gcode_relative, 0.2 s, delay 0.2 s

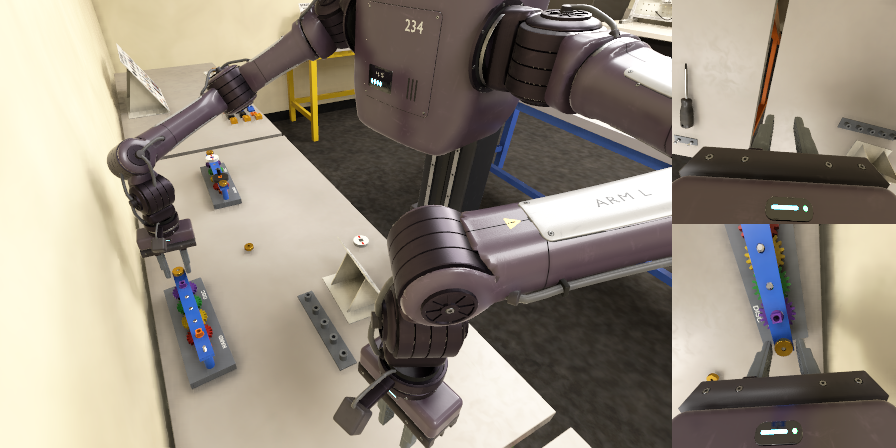R 534 -256 85, 0 -1 -100, 97 -25 1, 34. L 430 343 211, 0 0 -100, 0 -100 0, 28. Base. Camera 630 475 699, -49 -63 -60, -79 61 0

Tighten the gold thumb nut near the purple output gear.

T1 G91 G1 X0.3 Y-0.2 Z0.1 A0.0 B0.1 C0.2 S0.0
